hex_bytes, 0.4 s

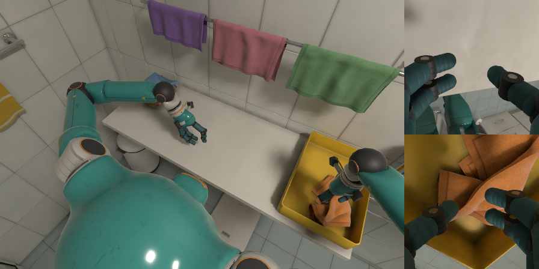R 396 702 280, 11 99 5, 96 -12 25, 25, tips 0 -22 146, 12 21 147, -12 21 147. L -30 715 525, 46 87 -19, 80 -49 -35, 30, tips 0 24 146, 12 -23 147, -12 -23 147. Base. Camera 1667, -2 79 61, 100 2 0

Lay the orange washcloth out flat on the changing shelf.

9407F78557ED7BEB79C9780080080080080C801800800800800800800800800800C3A800800800800800800800800800800800800
